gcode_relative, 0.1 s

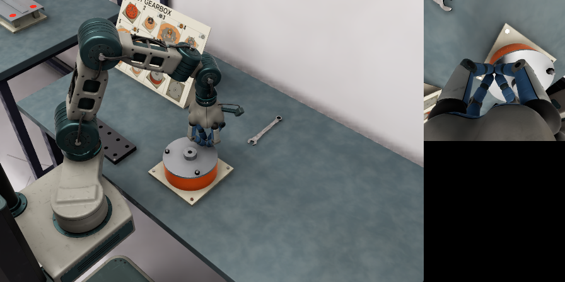R 475 -71 953, 0 0 -100, -97 26 0, 11, tips 0 -15 156, 15 0 156, 0 15 156, -15 0 156. Base. Camera -242 -740 1966, 52 46 -72, 67 -74 0

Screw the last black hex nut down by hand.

G91 G1 X0.0 Y0.0 Z0.0 A0.0 B0.0 C1.0 S12.2
